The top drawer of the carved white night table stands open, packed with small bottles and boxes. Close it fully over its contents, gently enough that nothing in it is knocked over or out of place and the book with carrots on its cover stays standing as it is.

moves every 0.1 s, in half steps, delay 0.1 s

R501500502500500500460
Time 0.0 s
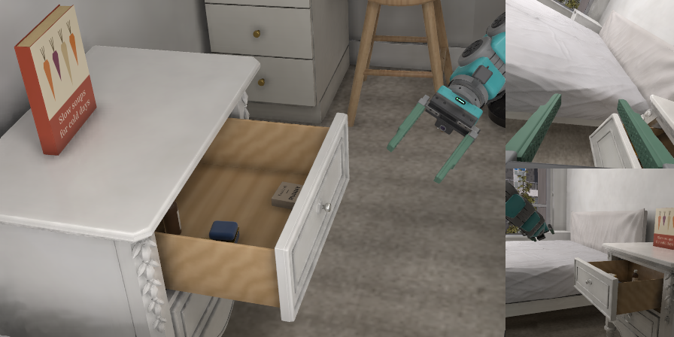C534 R549694533438529428423459550080e636634568

R493506519498506496460
R482514543499512492460
R472522565499520487500
R464528580497528484500
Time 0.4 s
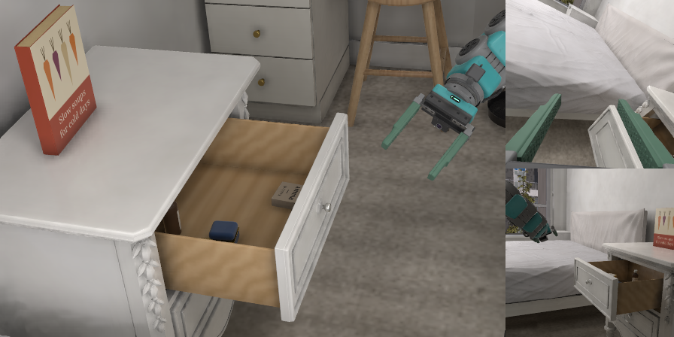C534 R546697539435531431425463555080e634634569

R462532585495532480460
R463536587497534479460
R464542586497534479460
R467548583497532479460
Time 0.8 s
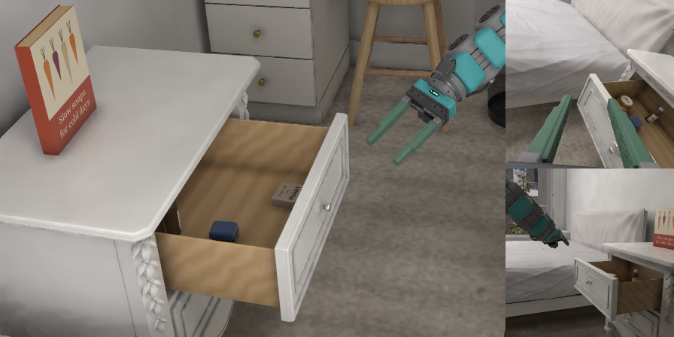C534 R538704558426540446435476572046e630635574

R467556578498532481460e470510516
R469562571498534481500
R472572565497534479500
R475578557497534479500
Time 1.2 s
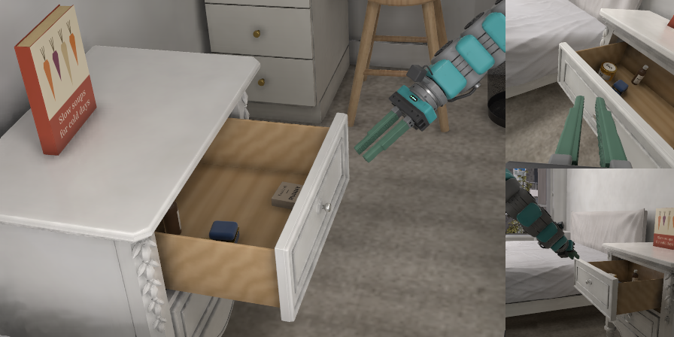C534 R530718575422550463451487586011e623638579

R478582547497534479500
R482588539497534479500
R486586528497534479500
R490578522499534478500e492546536
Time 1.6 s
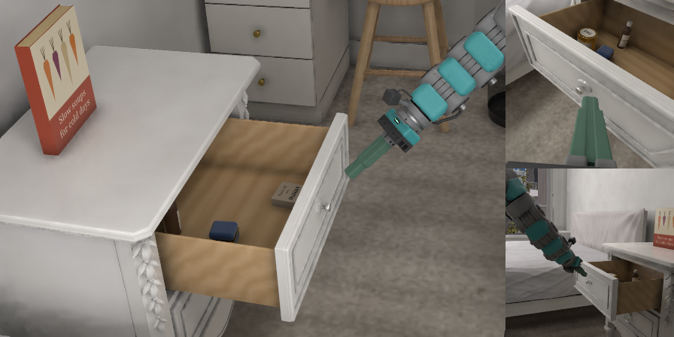C534 R525737585423560479472496596000e617645588

R495562513501526482500e490540526
R501550502500518485500
R504530498
R501510502501504497500
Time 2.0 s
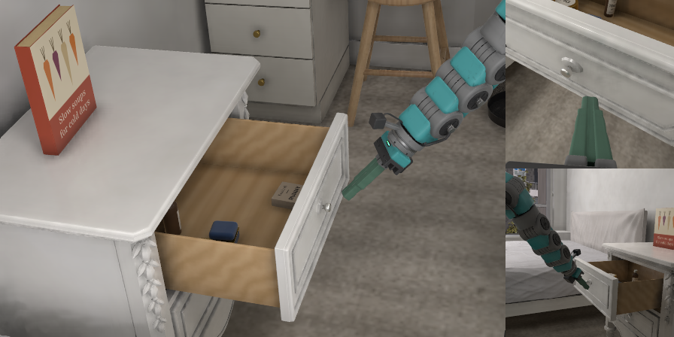C534 R524750587428569491488500599000e613653594

Re497498497
hold
R502498499
hold
